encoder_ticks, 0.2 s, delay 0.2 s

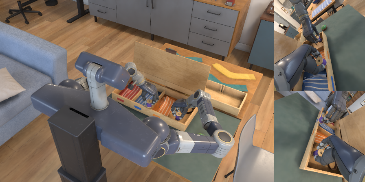R joints 44 76 -89 77 106 -63 -55, 528 -136 74, 1 0 -100, 18 98 0, 25, tips 15 28 124, 21 66 125, 4 70 126, -13 62 122, -28 64 110. L joints 33 65 -71 89 79 -73 -26, 499 41 117, 1 1 -100, -30 95 0, 26, tips 16 -27 124, 21 -68 125, 4 -67 125, -13 -64 122, -27 -65 110. Torso joints 523. Base. Camera -506 -506 1207, 64 40 -66, 53 -85 0
2552,2915,1031,2919,3251,1331,1424,25,15,28,124,21,66,125,4,70,126,-13,62,122,-28,64,110,2429,2789,1240,3059,2944,1218,1755,26,16,-27,124,21,-68,125,4,-67,125,-13,-64,122,-27,-65,110,523,0,0,2048

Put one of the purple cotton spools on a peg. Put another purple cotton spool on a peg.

2550,2902,1027,2912,3244,1334,1416,10,15,35,123,21,64,125,5,66,125,-13,62,122,-28,64,110,2429,2789,1240,3060,2944,1218,1755,11,17,-39,122,21,-59,123,5,-64,124,-13,-64,122,-27,-65,110,523,0,0,2048
